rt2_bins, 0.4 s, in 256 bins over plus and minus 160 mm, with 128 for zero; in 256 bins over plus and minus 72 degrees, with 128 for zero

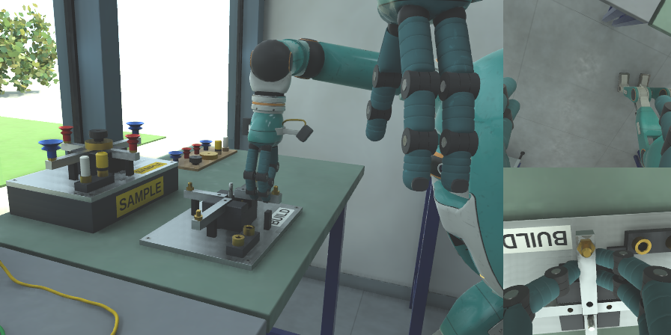R 493 39 901, 2 5 -100, 35 94 5, 9, tips 0 -13 144, 12 13 146, -12 13 146. L 392 465 1087, 0 0 -100, 0 -100 0, 126, tips 0 75 145, 12 -74 147, -12 -74 147. Base. Camera 497 790 1150, 2 -96 -26, -100 -3 3

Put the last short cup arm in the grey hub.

0 129 129 122 128 128 127 255 128 128 128 128 128 128 128 128 128 128 128 128 128 128 128 0 128 128 128 128 128 128 128 128 128 128 128 128
